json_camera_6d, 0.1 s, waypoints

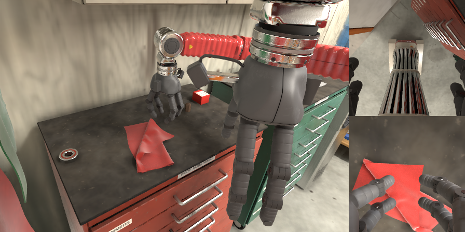R -36 -4 747, -7 85 53, 83 34 -44, 32, tips 18 -24 146, 18 24 146, -18 24 146, -18 -24 146. L 94 67 309, -7 84 53, 14 -52 84, 126, tips 18 74 147, 18 -74 147, -18 -74 147, -18 74 147. Camera 479, 7 -85 -53
{"right": {"position": [-0.036, -0.004, 0.747], "rotation": [0.553, -0.404, 0.729, 0.830, 0.344, -0.439], "gripper": 0.032, "thumb": [0.018, -0.024, 0.146], "index": [0.018, 0.024, 0.146], "middle": [-0.018, 0.024, 0.146], "ring": [-0.018, -0.024, 0.146]}, "left": {"position": [0.094, 0.067, 0.309], "rotation": [-0.988, -0.133, 0.079, 0.137, -0.518, 0.844], "gripper": 0.126, "thumb": [0.018, 0.074, 0.147], "index": [0.018, -0.074, 0.147], "middle": [-0.018, -0.074, 0.147], "ring": [-0.018, 0.074, 0.147]}}

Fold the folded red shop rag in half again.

{"right": {"position": [-0.035, -0.003, 0.748], "rotation": [0.552, -0.409, 0.727, 0.831, 0.344, -0.437], "gripper": 0.033, "thumb": [0.018, -0.024, 0.146], "index": [0.018, 0.024, 0.146], "middle": [-0.018, 0.025, 0.146], "ring": [-0.018, -0.025, 0.146]}, "left": {"position": [0.095, 0.067, 0.310], "rotation": [-0.988, -0.134, 0.078, 0.137, -0.518, 0.845], "gripper": 0.126, "thumb": [0.018, 0.074, 0.147], "index": [0.018, -0.074, 0.147], "middle": [-0.018, -0.074, 0.147], "ring": [-0.018, 0.074, 0.147]}}
